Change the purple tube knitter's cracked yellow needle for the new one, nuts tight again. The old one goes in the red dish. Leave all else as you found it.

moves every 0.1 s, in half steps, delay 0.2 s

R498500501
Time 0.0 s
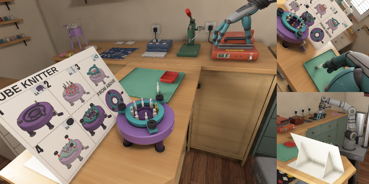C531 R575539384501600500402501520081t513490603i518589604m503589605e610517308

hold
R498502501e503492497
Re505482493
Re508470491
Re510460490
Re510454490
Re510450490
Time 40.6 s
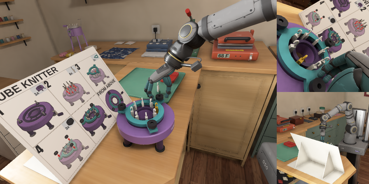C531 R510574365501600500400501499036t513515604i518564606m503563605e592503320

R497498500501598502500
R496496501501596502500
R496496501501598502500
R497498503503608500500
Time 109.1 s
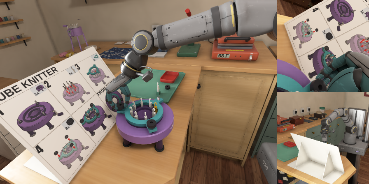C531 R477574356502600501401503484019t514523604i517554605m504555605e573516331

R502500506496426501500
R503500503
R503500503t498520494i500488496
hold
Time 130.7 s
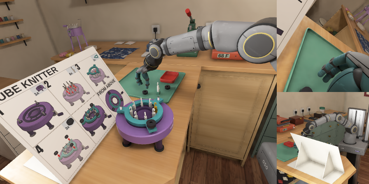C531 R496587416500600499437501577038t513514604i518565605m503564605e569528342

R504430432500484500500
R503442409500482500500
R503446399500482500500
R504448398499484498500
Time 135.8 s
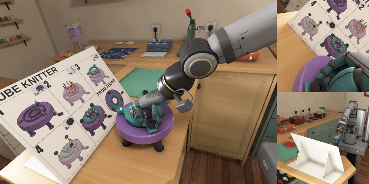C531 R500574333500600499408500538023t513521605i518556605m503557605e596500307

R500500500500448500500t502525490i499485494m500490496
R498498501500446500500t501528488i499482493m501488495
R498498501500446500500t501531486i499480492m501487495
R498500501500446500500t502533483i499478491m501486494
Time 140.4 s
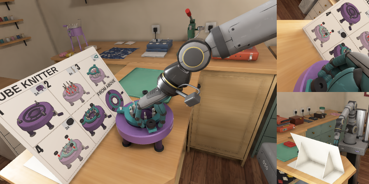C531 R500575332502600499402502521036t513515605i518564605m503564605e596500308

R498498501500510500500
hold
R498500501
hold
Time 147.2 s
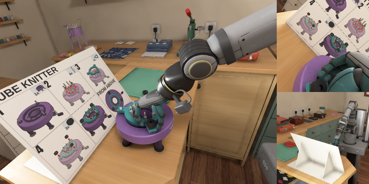C531 R500574332500600500409500541036t513515604i518564605m504564606e596500307

Rt499504500i500495500m500494500
Rt500504500i500495500m500494500
Rt500499500i500495500m500494500
Ri500494500m500499499
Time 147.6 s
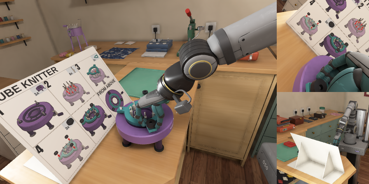C531 R500574332500600500409500541025t513520604i518558605m504557606e596500307

Rt500505499i500498499m500497498
Rt501514497i499494498m500495498
Rt501521494i499490496m500493497
R500498500500490500500t501516496i499491497m500494498
R501498502499468498500t500514496
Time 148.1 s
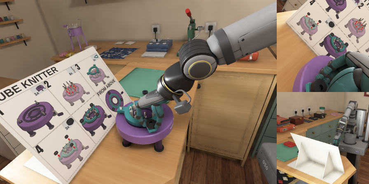C531 R500575332500600500409501541020t513521604i518554605m504555606e596500307

R501498502499446498500
R501498502500432500500t500514496m500493498
R501498502500422500500t500516495i500489496
R501498502501408502500t500518494i500488496m501492497
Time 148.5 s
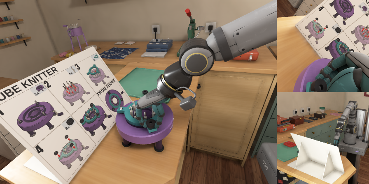C531 R500575332502600499403502523019t514522604i517554605m503555606e596500308

R500498503498396501500t500519494i500487496m501491497
R500498503497388503500t500518494
R500498503497386503500i499488496e448528569
R500498503497386503500
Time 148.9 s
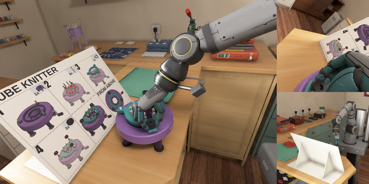C531 R500574332502600501404502473019t514523604i518553605m503555606e593501312

R500498503498386501500
R500498503498386501500
R498498504500386500500
R498500504500386500500t498520493m500493497
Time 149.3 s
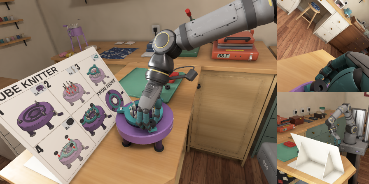C531 R501574332501600501439501421019t514522604i518553605m503554606e584506323

R498500504500402500500
R498500504500434500500
hold
hold
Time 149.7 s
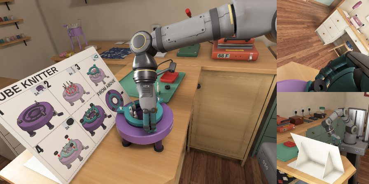C531 R501574333500600501494501400018t515523604i518553605m503554606e573516331

Rt497518494
hold
Rt498515496i499490497m501493498
Rt499506499i500496499m500497499
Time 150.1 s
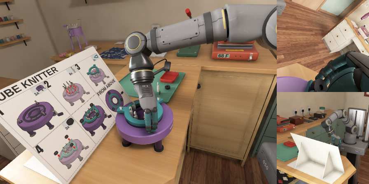C531 R501574333500600501503501400018t514523604i518553605m503554606e570519332

Rt501500500i500501500m500501500
Rt500499500i500501500
Rt500499500i500502500m500502500
Rt500498500i500502500m500502500
Rt499495500i500505500m500506500
Rt498492500i499508500m500507500
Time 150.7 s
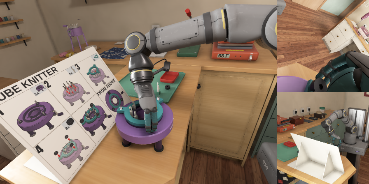C531 R501574333500600501503501400023t515521604i518556605m503557606e570519332

Rt498495500i499506500m500506499
hold
Ri500501500
Rm501500500
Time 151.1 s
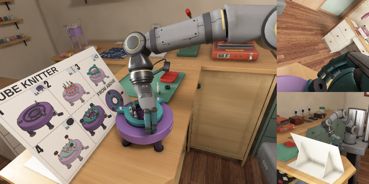C531 R501574333500600501503501400036t513515604i518563605m503563605e570519332

hold
R500498500
R500498500500506500500
R499498498500540500500
R499500498500582500500
R500500500498618501500
R500500500498636501500
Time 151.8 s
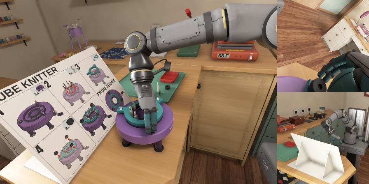C531 R501574333500600501498501400037t513514604i518564605m504564605e571518332

R501498502498642501500
R501498502500642500500
R500498503500638500500
R500498503500632500500
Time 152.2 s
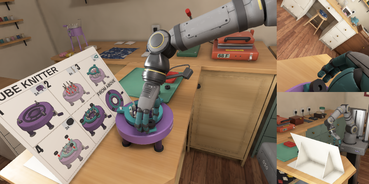C531 R500574332501600501434501425037t513514604i518564605m504564605e584507323

R498498501500618503500
R497498500500600503500
R496496498501584504500
R496498498501576502500
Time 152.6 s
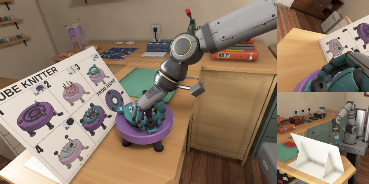C531 R500575332503600500401503490037t513514604i518564605m504564605e594501311

R496496501501560502500
R496498501501538502500
hold
hold
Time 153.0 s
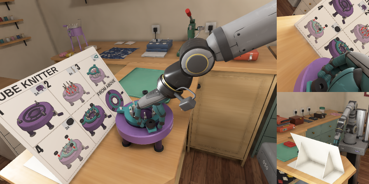C531 R500574332501600499406502533037t513514604i518564605m504564605e596500308

hold
hold
Rt500504500i500496500m500497500
Rt500505500i500494500m500495500
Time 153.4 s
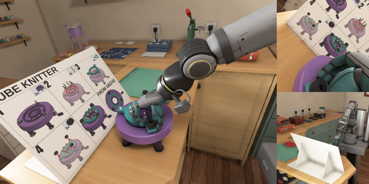C531 R499574332501600500409501541037t513514604i518564605m504564605e596500307

Rt500505500m500495500
Rt500504500i500494500m500495500
Rt500504500i500494500m500495500
Rt500504500i500494500m500495500
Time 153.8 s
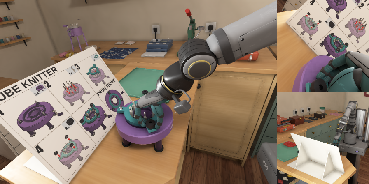C531 R499574332501600500409501541027t513519604i518558605m504559605e596500307

Rt499500500i500498500m500499500
Rt500508498i500494498m500498499
R501500502t501516496i499489496m500496498
Rt502521493i499486495m500493497
R501498502500494500500t502519494
R501500502500474500500t502520493i499486495m500492497
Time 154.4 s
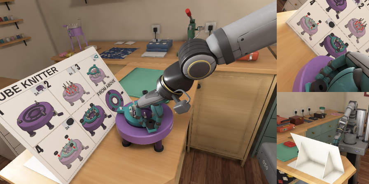C531 R499574332501600500409501541021t513521604i518554605m504556605e596500307

R501500502500452500500t502519494
R503498503500438500500
R503498503500426500500
R501498502498412501500
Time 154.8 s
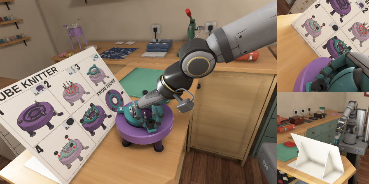C531 R500574332501600500405501530019t514523604i517554605m503556605e596500308

R501498502498400501500
R500498503498390501500t498518494i500485495
R500498503498386501500
R500498503498386501500
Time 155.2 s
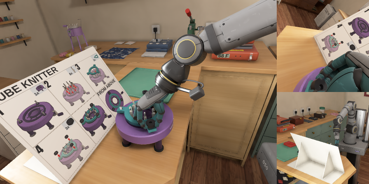C531 R500574332502600500401502485019t515524604i517554605m503555605e593501312

R500498503498386501500
R500498503498386501500
R500498503498384501500
R500498503497384500500
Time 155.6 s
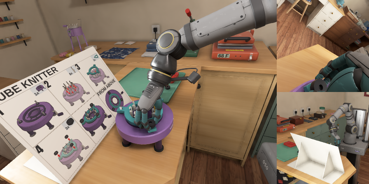C531 R501574332501600501429502429019t515523604i518553605m503555605e585506321

R500498503499394498500
R498498501499426498500
R498498501500460500500t497519494i499487496
hold
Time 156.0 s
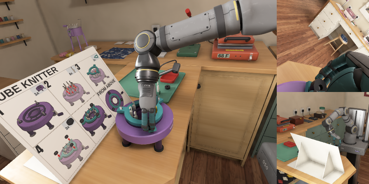C531 R501574333500600501485501401019t515523604i518553605m503555605e573516330

R498498501500494500500
hold
hold
Rt497518494m501494498
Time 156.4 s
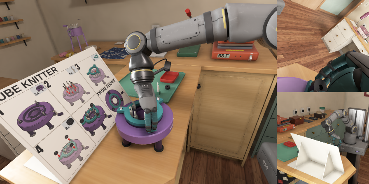C531 R501574333500600501502501400019t514523604i518553606m503555605e570519331

Rt498509498i499494498m500497499
Rt501500500i500501500m499500500
Rt500499500m500501500
Rt500499500i500501500m500502500
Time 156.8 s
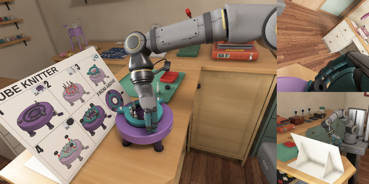C531 R501574333500600501503501400019t514522604i518553606m503555605e569519332

Rt499498500i500501500m500502500
Rt500497500i500503500m500503500
Rt499493500i500510499m500506500
Rt499495500i499510499
R500500500t499497500i499506500
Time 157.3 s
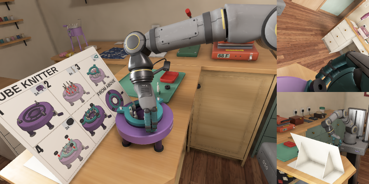C531 R501574333500600501503501400026t514519605i518557606m503559605e569519332

Ri500501500
hold
hold
R500498500500528500500i500499500
R499498498500570500500
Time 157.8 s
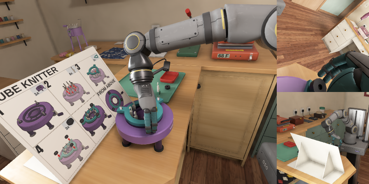C531 R501574333500600501503501400036t513515605i518564605m503563605e569519332

R499498498500610500500
R500500500500632500500
R500500500500640500500
R498500501500642500500
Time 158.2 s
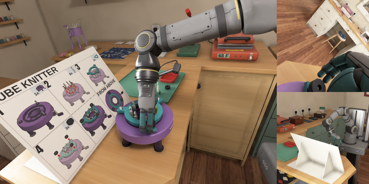C531 R500574332501600501465501406036t513515605i518564605m503563605e575514329

R498500501501638502500
R498498501501632502500
R498498501501622502500
R498498501500606503500
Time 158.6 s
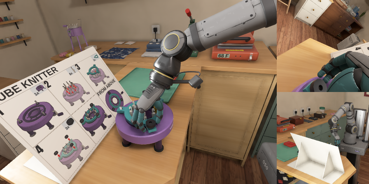C531 R500574332502600500409502459036t513515605i518564605m503563605e588504317

R497498500501590504500
R497496500503578503500
R497496500501566502500
R497496503501544502500
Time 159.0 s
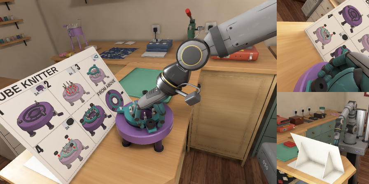C531 R500575332502600499402502517036t513515605i518564605m503563605e595501309

hold
hold
hold
hold
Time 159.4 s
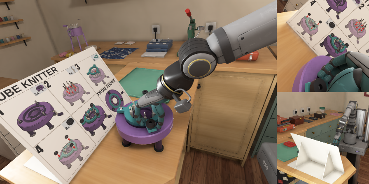C531 R500574332501600500408501540036t513515605i518564605m503563605e596500307

Rt500502500i500498500m500498500
Rt500505500i500495500m500495500
hold
Rt499505500i500495500m500495500
Rt499505500i500495500m500495500
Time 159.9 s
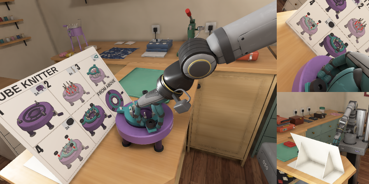C531 R499574332501600500409501541033t513516605i518562605m503561605e596500307

Ri500495500m500495500
Rt500499500i500495500m500495500
Rt500503499i500499499m500499499
Rt501512497i499495498m501497498
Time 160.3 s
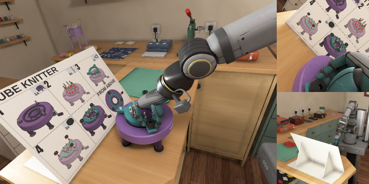C531 R500574332501600500409501541023t513520605i518556605m503556606e596500307

R500500500t501520495i499490497m501495498
Rt502522493i499488496m501494498
R500500500500482500500
R500500500500458500500t500516495i500490497m500494498
R501500502500440500500t500514496i500491498
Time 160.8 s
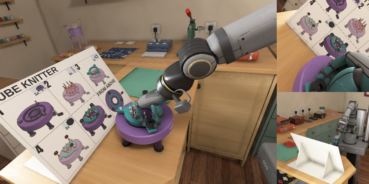C531 R500574332501600500408501540019t513523604i517554605m504555605e596500307

R500500503500430500500
R500500503498416501500i499490497
R498500501498402501500t500517495i499489496m500493497
R500500500498392501500t500519494i499488496m501492497
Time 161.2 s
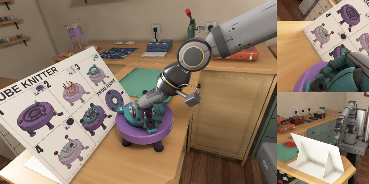C531 R500574332502600500400502510019t513523604i518555605m503555605e596500308

R500498500498388501500i499487496
R501500502498386501500t500520493
R501500502498384501500i500488496e439540571
R500500503498384501500
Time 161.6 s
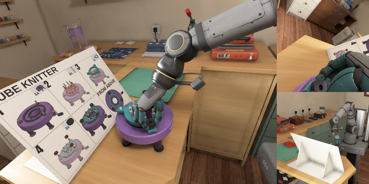C531 R500574332502600501412502453019t513523604i517554605m504555605e590503315

R500500503498384501500
R500500503500386500500
R500502503500388500500
R500502503500414497500
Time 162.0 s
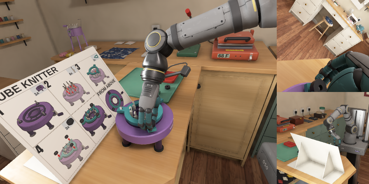C531 R501574332500600501458501409019t513522604i518553605m504554605e580509326

hold
hold
hold
R498502501500498500500
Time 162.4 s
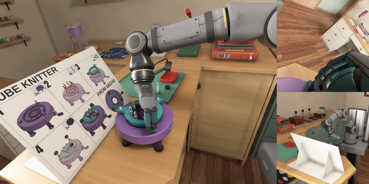C531 R501574333500600500501500400019t514522604i519553605m504554605e570519332

hold
hold
hold
Rt500513497i499494498m500496499
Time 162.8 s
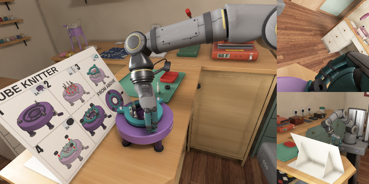C531 R501574333500600500503500400019t514522604i519553605m504554605e570519332

Rt500502500i500499500m500499500
Rt500499500i500501500m500501500
Rt500499500i500501500m500502500
R498502501502500499500t500499500i500502500m500502500
Rt500498500i500502500m500503500
R500500500t499493500i500508500m500507500
Ri499508500
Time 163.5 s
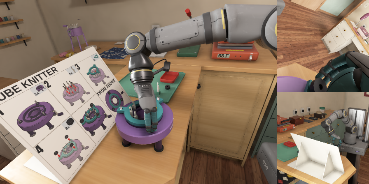C531 R501574333500600500503500400024t514520605i519556605m504557605e569519332

Rt499496500i499506500
Rt499499500
Rt499501500
hold
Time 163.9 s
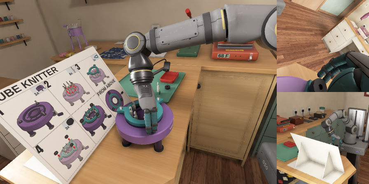C531 R501574333500600501503501400036t513515605i518563605m504563605e569519332

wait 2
R498498501500516500500
R499498498500558500500
R499498498500598500500
R500498497500626500500
R500498500500638500500
R500498500500642500500
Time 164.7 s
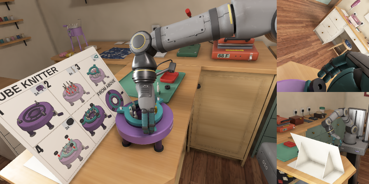C531 R500574332500600501479501402036t513515605i518563605m504563605e574515330

R500498503500640500500
R500498503501634502500
R500500503501626502500
R498498501501610502500
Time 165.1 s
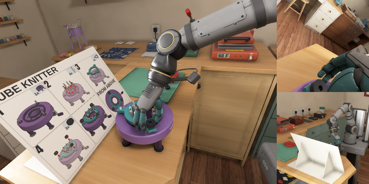C531 R500574332502600500416502446036t513515605i518563605m504563605e588504318

R497498500500594503500
R494498499500582503500
R494498499503572503500
R496496501503552503500
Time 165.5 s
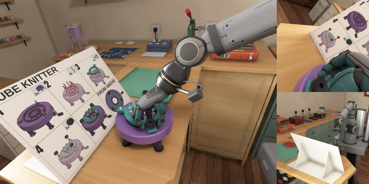C531 R500574332502600499400502508036t513515605i518563605m504563605e595501309

hold
hold
R498500501
hold
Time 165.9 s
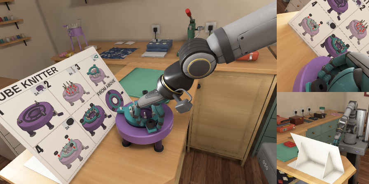C531 R499574332501600500408501539036t513515605i518563605m504563605e596500307

hold
hold
Rt500506500i500495500m500495500
hold
Rt500506500i500495500m500495500
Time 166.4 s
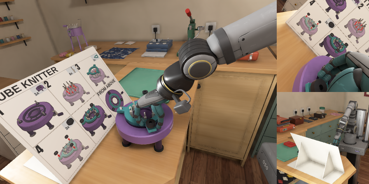C531 R499574332501600500409501541036t513515605i518563605m504563605e596500307

Rt500505500i500495500m500495500
Rt500501500i500495500m500495500
Ri500495500m500497500
R500500500499488498500t500505499i500498500
